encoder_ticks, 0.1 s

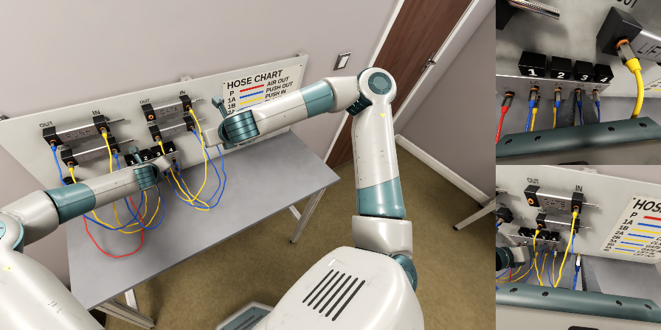R joints 126 30 -106 119 -107 77 -88, 650 -103 334, 71 -1 -71, -1 -100 0, 14. L joints 110 27 -125 100 -131 36 -68, 786 72 145, 68 -30 -66, -1 -91 41, 14. Torso joints 681. Base. Camera 112 124 868, 54 -38 -75, -52 -85 6
3482,2389,843,3396,832,2919,1051,14,3298,2354,630,3187,557,2457,1278,14,681,0,0,2048

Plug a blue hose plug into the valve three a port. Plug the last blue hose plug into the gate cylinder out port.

3483,2389,843,3398,832,2920,1052,0,3290,2356,638,3188,533,2469,1291,27,681,0,0,2048
